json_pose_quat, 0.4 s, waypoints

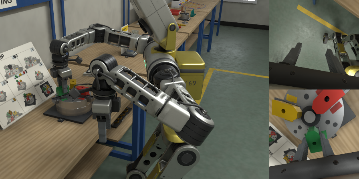R 480 -78 131, 2 -15 -99, -60 79 -14, 30. L 260 420 222, 0 0 -100, -13 -99 0, 62. Base. Camera 210 1190 725, -4 -90 -43, -100 4 2
{"right": {"position": [0.480, -0.078, 0.131], "rotation": [0.015, 0.315, -0.946, 0.076], "gripper": 0.030}, "left": {"position": [0.260, 0.420, 0.222], "rotation": [0.000, -0.998, 0.067, -0.001], "gripper": 0.062}, "base": [0.000, 0.000, 0.000]}

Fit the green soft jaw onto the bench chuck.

{"right": {"position": [0.480, -0.083, 0.128], "gripper": 0.000}}
